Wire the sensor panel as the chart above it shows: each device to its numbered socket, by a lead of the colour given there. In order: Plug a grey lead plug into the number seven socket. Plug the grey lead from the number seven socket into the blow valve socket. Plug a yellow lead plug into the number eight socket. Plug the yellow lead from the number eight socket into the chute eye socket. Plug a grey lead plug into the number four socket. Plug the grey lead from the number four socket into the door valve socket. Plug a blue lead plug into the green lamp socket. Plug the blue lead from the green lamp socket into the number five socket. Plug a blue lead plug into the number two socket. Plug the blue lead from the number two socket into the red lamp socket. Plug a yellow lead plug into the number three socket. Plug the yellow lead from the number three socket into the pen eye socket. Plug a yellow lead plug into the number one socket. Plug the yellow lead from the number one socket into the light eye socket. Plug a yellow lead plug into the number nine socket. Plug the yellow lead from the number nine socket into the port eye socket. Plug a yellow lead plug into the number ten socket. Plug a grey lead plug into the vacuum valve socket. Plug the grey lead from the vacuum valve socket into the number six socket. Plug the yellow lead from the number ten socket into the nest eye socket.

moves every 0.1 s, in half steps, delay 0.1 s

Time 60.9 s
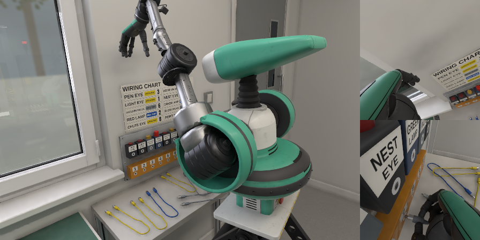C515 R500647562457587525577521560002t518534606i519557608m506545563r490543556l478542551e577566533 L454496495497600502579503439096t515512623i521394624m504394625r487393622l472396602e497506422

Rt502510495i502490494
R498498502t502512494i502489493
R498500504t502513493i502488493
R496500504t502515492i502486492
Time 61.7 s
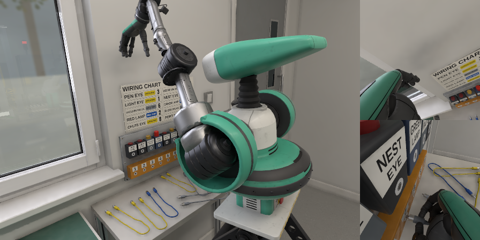C515 R500647563457587525577521561001t517534606i519556608m506545563r490543556l478542551e577566533 L455496495497600502579503439096t515512623i521394624m504394625r487393622l472396602e497506422

R498498506
hold
R496498506
hold
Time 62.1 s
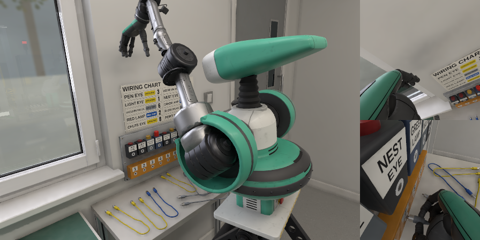C515 R500647563457587525577521561001t517534606i519556608m506545563r490543556l478542551e577566533 L455496495497600502579503439096t515512623i521394624m504394625r487393622l472396602e497506422

hold
Rt504519489i503483489
R496500506t505522486i504480486
Rt505523485i504480485
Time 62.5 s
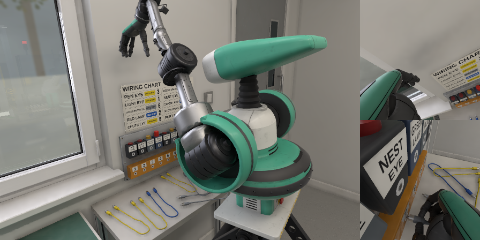C515 R500647563457587525577521561001t517534606i519556608m506545563r490543556l478542551e577566533 L455496495497600502579503439096t515512623i521394624m504394625r487393622l472396602e497506422

hold
R496500508
hold
R494498508
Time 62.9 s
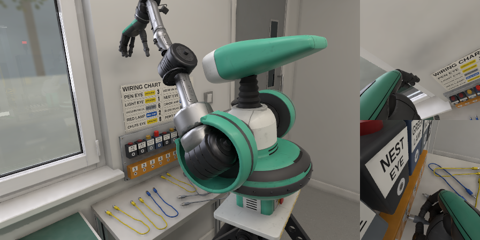C515 R500647563457587525577521561001t517534606i519557608m506545563r490543556l478542551e576566533 L455496495497600502579503439096t515512623i521394624m504394625r487393622l472396602e497506422

hold
R493500510
R493500510
R493498510
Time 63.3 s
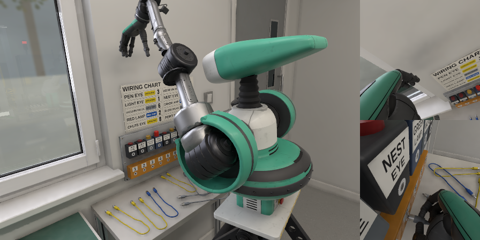C515 R499647563457587525577521561001t516535606i519557608m506545563r490543556l478542551e576566533 L455495495497600502579503439096t515512623i521394624m504394625r487393622l472396602e497506422

R493498510
R491498512
hold
hold
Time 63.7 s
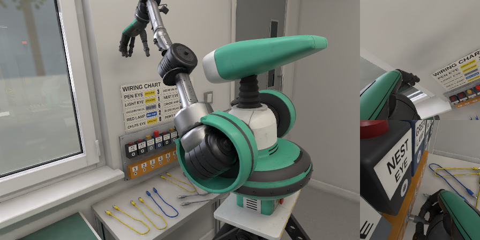C515 R499647564457587525577521561001t516535606i519557608m506545563r490543556l478542551e576566533 L455496495497600502579503439096t515512623i521394624m504394625r487393622l472396602e497506422

hold
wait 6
R498500504
hold
hold
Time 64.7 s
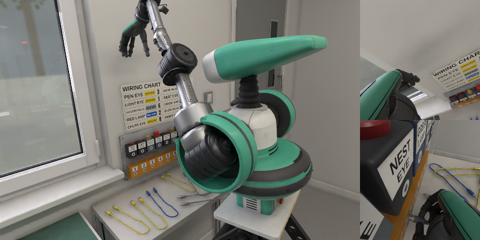C515 R499647564457587525577521561001t517535606i519557608m506545563r490543556l478542551e576566533 L455496495497600502579503439096t515512623i521394624m504394625r487393622l472396602e497506422

R500500502
hold
R500500500
R502500500
R502500500
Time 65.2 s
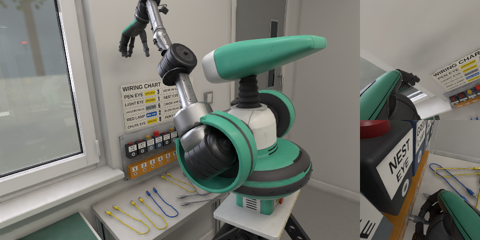C515 R499647564457587525577521561001t517534606i519557608m506545563r490543556l478542551e576566533 L454496495497600502579503439096t515512623i521394624m504394625r487393622l472396602e497506422

R504500498
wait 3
Rt504517490i503485490
Rt501505498i501495498
Rt500499500i500501500
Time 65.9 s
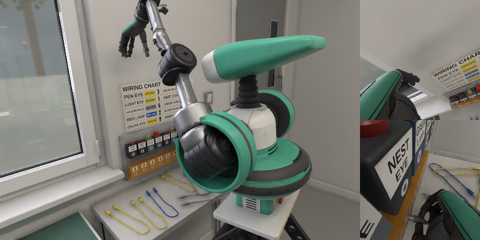C515 R499647564457587525577521561001t518534606i519556608m506545563r490543556l478542551e576566533 L454496495497600502579503439096t515512623i521394624m504394625r487393622l472396602e497506422

Rt500498500
Rt500498500i500502500
Rt500498500i500502500
Rt499494500i499508499m500499502r500499502l500499501
